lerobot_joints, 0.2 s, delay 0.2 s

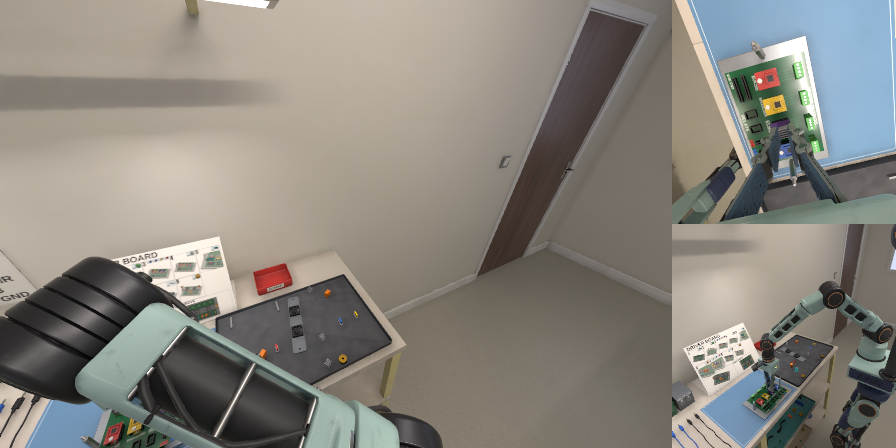R joints -55 49 -14 87 14 46 126, 428 398 67, 1 0 -100, 100 0 1, 15. Torso joints 440. Base. Camera 1 96 741, 78 -38 -51, -44 -90 0
{"j1.pos": -54.7, "j2.pos": 48.9, "j3.pos": -14.2, "j4.pos": 86.9, "j5.pos": 14.3, "j6.pos": 45.9, "j7.pos": 125.5, "grip.pos": 11, "t1.pos": 440.4, "forward.pos": 0.0, "left.pos": 0.0, "turn_left.pos": 0.0}

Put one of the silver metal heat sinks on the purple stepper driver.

{"j1.pos": -54.6, "j2.pos": 49.8, "j3.pos": -14.0, "j4.pos": 86.4, "j5.pos": 14.4, "j6.pos": 45.5, "j7.pos": 125.5, "grip.pos": 0, "t1.pos": 440.4, "forward.pos": 0.1, "left.pos": 0.1, "turn_left.pos": 0.0}
